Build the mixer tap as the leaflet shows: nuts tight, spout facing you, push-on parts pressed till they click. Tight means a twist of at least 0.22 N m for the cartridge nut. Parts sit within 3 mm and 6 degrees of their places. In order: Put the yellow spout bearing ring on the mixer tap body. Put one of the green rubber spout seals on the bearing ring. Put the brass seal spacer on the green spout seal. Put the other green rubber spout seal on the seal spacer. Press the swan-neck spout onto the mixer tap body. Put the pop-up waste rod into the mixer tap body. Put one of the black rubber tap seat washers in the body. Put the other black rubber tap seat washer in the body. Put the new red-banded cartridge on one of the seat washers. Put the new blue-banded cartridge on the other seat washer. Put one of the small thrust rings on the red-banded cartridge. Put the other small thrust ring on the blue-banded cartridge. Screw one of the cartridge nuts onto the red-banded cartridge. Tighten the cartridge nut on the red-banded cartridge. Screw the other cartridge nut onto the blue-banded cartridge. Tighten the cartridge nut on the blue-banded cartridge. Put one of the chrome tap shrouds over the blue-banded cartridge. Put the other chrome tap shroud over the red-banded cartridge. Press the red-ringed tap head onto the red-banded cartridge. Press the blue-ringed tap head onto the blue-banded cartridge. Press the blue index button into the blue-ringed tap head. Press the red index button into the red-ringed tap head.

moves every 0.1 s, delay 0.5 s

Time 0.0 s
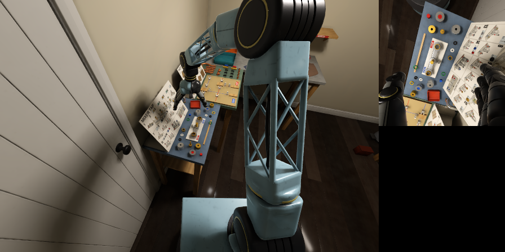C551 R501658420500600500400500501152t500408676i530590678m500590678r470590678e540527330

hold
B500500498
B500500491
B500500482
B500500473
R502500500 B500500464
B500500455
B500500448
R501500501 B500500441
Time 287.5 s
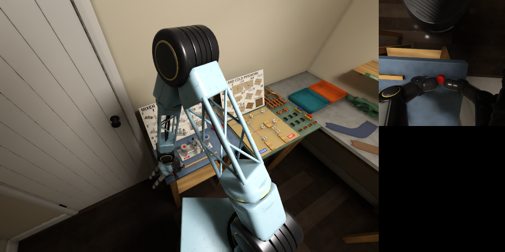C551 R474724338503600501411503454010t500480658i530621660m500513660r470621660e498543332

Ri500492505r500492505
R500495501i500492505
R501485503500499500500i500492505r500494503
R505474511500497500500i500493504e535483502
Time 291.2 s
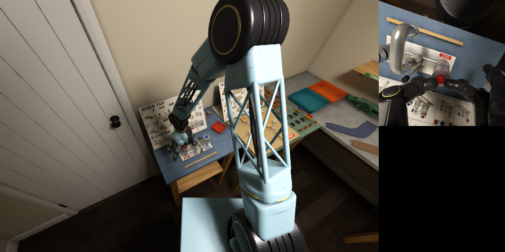C551 R491701372504600503426505433010t500480658i530595676m500513661r470595676e527530332

R500497499t500506496m500491496
R500495499m500493496
R500494500t500505496i500501500m500494496r500501500
R501493500t500505497i500502499m500495497r500502499
R501494500t500503499i500504498m500495497r500504498
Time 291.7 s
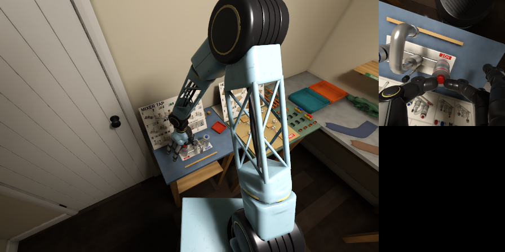C551 R491701372504600503426505433009t500480659i530594676m500513661r470594676e528529331

R501495500i500506497m500498500r500506497
R500495500t500499502i500529481m500501502r500529481
Rt500503501m500499502
Rt500505501m500499501
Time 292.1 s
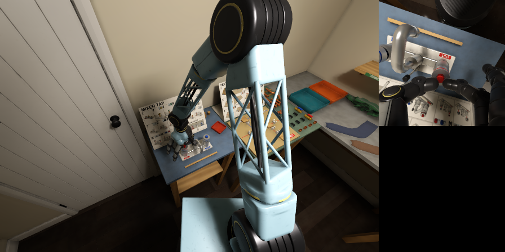C551 R491699372504600503426505433001t500484656i530595676m500508658r470595676e529529331

hold
Rt500505500
Rt500499500i500501500r500501500
R500499500t500490507m500510507
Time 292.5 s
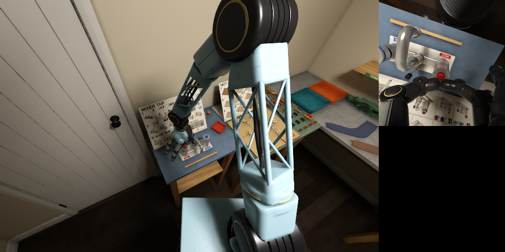C551 R491697372504600503426505433000t500484658i530618662m500508660r470618662e530527329

R501496500t500474514m500533515
R501491500t500458515m500544514
R501486500t500459511m500536508
R501482499m500524503
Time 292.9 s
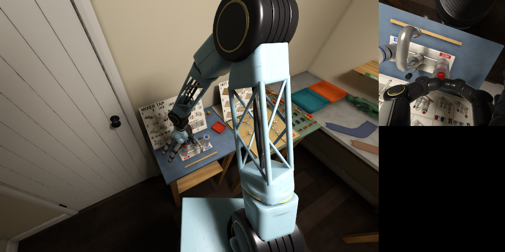C551 R491697372504600503426505433000t500488658i530625656m500508661r470625656e530528329

R501477499t500486501
R501473498
R502472498
R503473496499500500500
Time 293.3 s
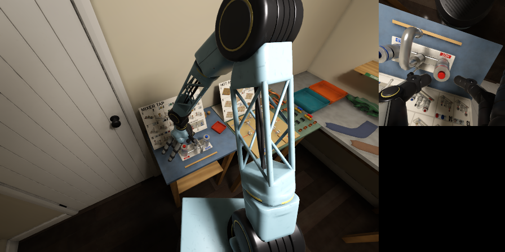C551 R491694372504600503426505433073t500452675i530625657m500548677r470625657e531526327

R504476494498500501500
R506481492
R506487491499500502500
R506493490499500502500
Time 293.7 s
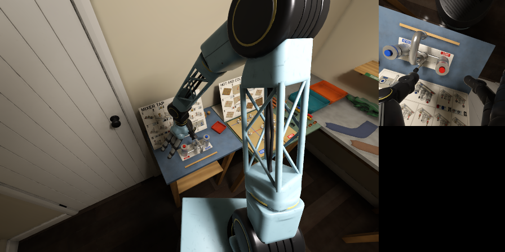C551 R492683371504600503426505433099t500438676i530625657m500560678r470625657e536520320

R506498490498500502500
R506503492
R504506494
R502505497
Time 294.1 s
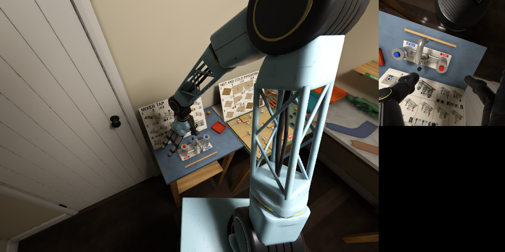C551 R494675368502600502426503433099t500438676i530625657m500560678r470625657e541516313

hold
hold
hold
hold
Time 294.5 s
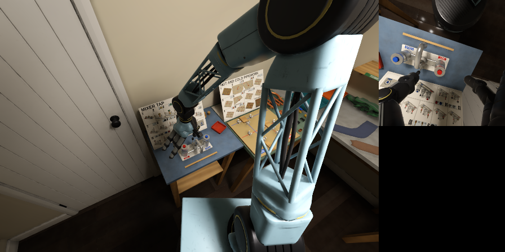C551 R496676364500600500426500433099t500438676i530625657m500560678r470625657e543515311

hold
hold
hold
hold
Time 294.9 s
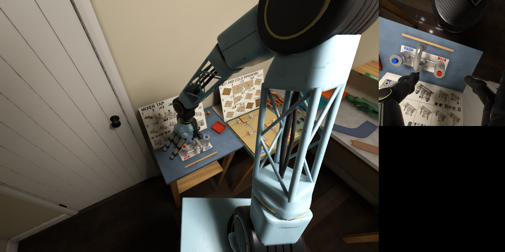C551 R496676364500600500426500433099t500438676i530625657m500560678r470625657e543515312

hold
hold
hold
hold
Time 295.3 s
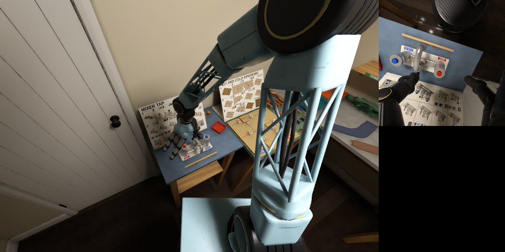C551 R496676364500600500426500433099t500438676i530625657m500560678r470625657e543515312

hold
hold
hold
hold
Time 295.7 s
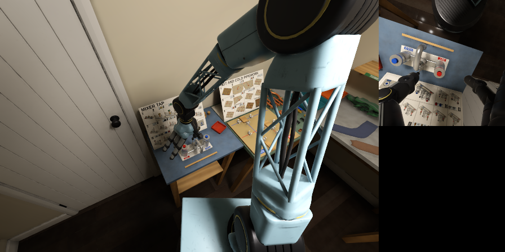C551 R496676364500600500426500433099t500438676i530625657m500560678r470625657e543515312

done
